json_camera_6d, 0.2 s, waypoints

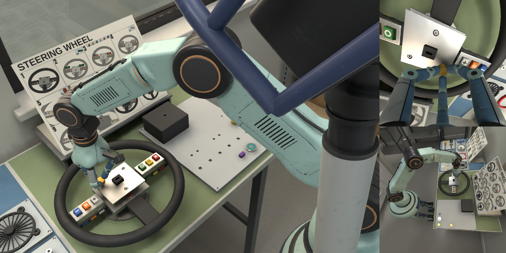R -248 140 944, 3 74 68, -81 42 -41, 16, tips 0 -14 144, 15 8 145, -15 8 146. Base. Camera 823, -5 -73 -68
{"arm": {"position": [-0.248, 0.140, 0.944], "rotation": [0.584, 0.536, -0.610, -0.811, 0.415, -0.412], "gripper": 0.016, "thumb": [0.000, -0.014, 0.144], "index": [0.015, 0.008, 0.145], "middle": [-0.015, 0.008, 0.146]}, "base": [0.000, 0.000, 0.000]}

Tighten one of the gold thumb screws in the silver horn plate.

{"arm": {"position": [-0.247, 0.142, 0.946], "rotation": [0.589, 0.532, -0.609, -0.808, 0.419, -0.415], "gripper": 0.033, "thumb": [0.000, -0.026, 0.147], "index": [0.020, 0.012, 0.147], "middle": [-0.021, 0.012, 0.147]}, "base": [0.000, 0.000, 0.000]}
